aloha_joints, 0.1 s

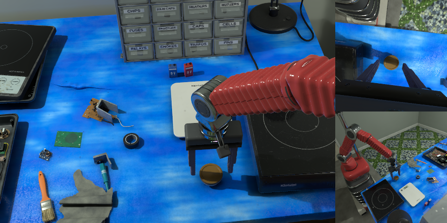R joints -38 36 96 -3 45 40, 502 369 52, 6 1 -100, 0 100 1, 83. Camera -200 457 1036, 68 1 -73, -4 -100 -5
[-0.669, 0.635, 1.674, -0.049, 0.780, 0.702, 0.65]

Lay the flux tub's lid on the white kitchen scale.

[-0.669, 0.655, 1.677, -0.051, 0.757, 0.704, 0.65]
